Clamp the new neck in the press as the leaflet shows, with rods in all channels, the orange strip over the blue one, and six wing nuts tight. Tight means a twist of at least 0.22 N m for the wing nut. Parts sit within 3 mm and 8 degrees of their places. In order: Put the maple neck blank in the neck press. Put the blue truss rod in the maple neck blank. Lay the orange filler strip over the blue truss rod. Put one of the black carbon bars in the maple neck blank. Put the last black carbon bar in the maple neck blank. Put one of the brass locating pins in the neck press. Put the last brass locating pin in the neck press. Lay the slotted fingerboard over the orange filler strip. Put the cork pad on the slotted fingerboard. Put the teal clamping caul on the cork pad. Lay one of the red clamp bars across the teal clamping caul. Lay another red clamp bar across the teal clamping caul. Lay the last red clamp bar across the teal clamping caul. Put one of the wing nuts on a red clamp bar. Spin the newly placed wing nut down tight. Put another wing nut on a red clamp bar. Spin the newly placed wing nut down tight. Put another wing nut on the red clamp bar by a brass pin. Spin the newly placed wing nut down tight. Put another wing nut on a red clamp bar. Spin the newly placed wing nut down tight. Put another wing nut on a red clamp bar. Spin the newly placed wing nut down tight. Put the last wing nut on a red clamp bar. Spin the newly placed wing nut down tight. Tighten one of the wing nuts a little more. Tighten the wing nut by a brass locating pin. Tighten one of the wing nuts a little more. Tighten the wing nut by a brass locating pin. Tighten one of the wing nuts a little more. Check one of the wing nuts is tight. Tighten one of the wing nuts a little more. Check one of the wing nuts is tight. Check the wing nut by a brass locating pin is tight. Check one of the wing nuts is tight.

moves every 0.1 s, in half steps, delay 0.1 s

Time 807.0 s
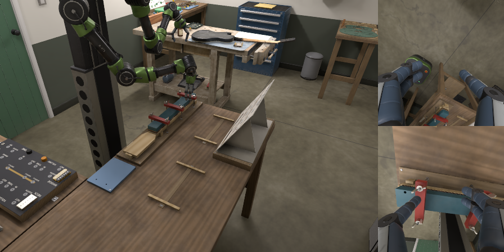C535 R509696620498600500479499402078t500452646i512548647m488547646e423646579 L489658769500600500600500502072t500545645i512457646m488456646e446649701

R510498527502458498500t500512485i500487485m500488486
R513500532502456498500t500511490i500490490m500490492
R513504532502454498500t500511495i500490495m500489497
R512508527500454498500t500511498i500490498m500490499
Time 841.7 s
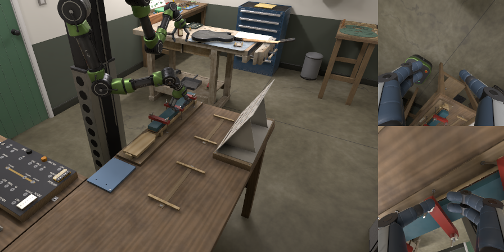C535 R494704588500600499418499443020t500480630i512518631m488518631e393657568 L489658769500600500600500502072t500545645i512457646m488456646e446649701

R482500508500528498500
R484500509500528498500
R484500507500520500500
Rt500507497
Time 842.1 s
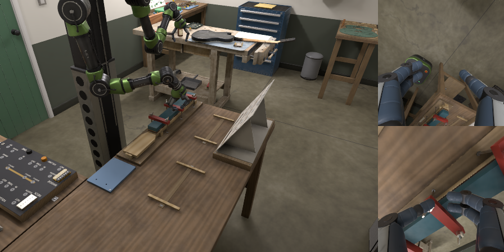C535 R492704588500600499410500457020t500480630i512518631m488518631e391657568 L489658769500600500600500502072t500545645i512457646m488456646e446649701

hold
hold
hold
Rt500506496
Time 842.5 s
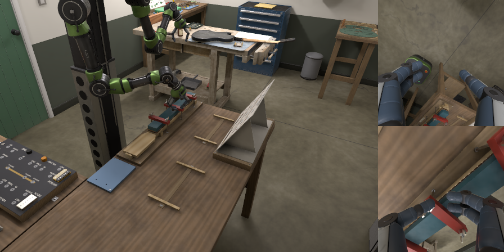C535 R492704588499600499407499462020t500481630i512518631m488518631e391657568 L489658769500600500600500502072t500545645i512457646m488456646e446649701

hold
hold
hold
hold
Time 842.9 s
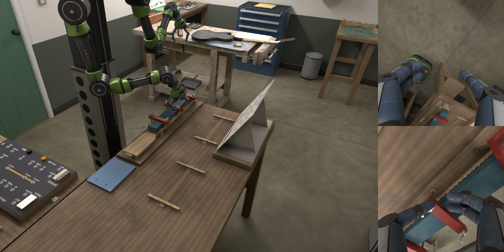C535 R492704589499600499407499462020t500481629i512518631m488518631e390657568 L489658769500600500600500502072t500545645i512457646m488456646e446649701

R498498500500494500500t500506497
R505498495500490500500
R508490494500486498500
R508480494500482498500t500504498
